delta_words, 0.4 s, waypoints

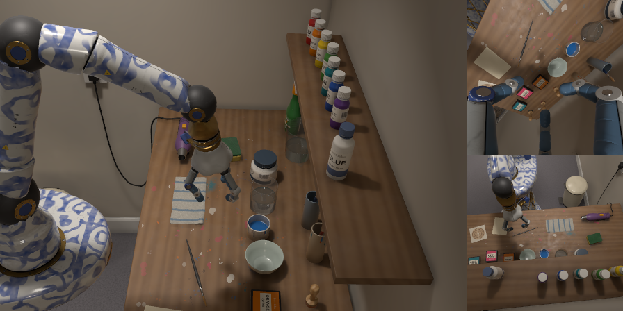R 1 798 788, 19 98 2, 96 -19 19, 60, tips 0 -47 147, 29 17 135, -29 17 136. Camera 1865, 3 66 75, 100 -4 0

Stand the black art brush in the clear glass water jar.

R left 49 down 105 away 29 tipnear 1 ccw 4 tipleft 8 close 23t500521486i494496497m508496497
